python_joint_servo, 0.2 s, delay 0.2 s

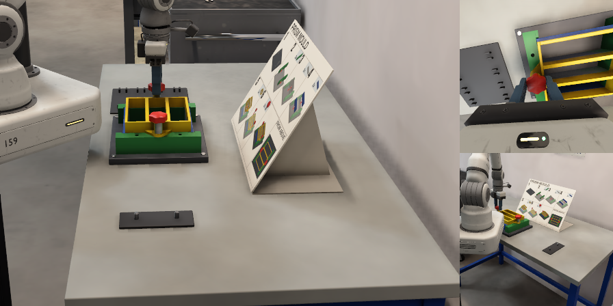R joints -84 29 126 0 25 41, 101 415 104, 0 0 -100, 69 -72 0, 39. Torso joints 606. Base. Camera 1418 -801 693, -61 69 -39, 74 67 2
arm.servo_j([-1.474, 0.508, 2.197, -0.006, 0.440, 0.718])
arm.gripper.move(0.039)
torso.move(0.606)
base.move(0.000, 0.000, 0.000)

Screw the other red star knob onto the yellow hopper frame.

arm.servo_j([-1.477, 0.512, 2.195, -0.015, 0.448, 1.684])
arm.gripper.move(0.029)
